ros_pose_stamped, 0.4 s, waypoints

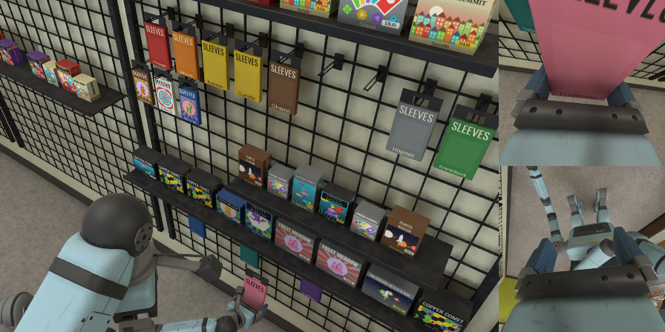R 432 18 1462, 0 0 -100, 0 -100 0, 94. L 682 465 658, 65 66 -37, 71 -71 0, 87. Camera 522 -309 1990, 14 74 -65, 98 -18 0
right_pose: {position: {x: 0.4320, y: 0.0180, z: 1.4623}, orientation: {x: -1.000, y: 0.000, z: 0.000, w: 0.000}}
right_gripper: {position: 0.0940}
left_pose: {position: {x: 0.6817, y: 0.4646, z: 0.6582}, orientation: {x: -0.765, y: -0.319, z: -0.517, w: 0.214}}
left_gripper: {position: 0.0867}

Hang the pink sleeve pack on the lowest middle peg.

right_pose: {position: {x: 0.4315, y: 0.0184, z: 1.4615}, orientation: {x: -1.000, y: 0.000, z: 0.000, w: 0.001}}
left_pose: {position: {x: 0.7202, y: 0.5083, z: 0.6182}, orientation: {x: -0.801, y: -0.333, z: -0.458, w: 0.192}}
left_gripper: {position: 0.0800}
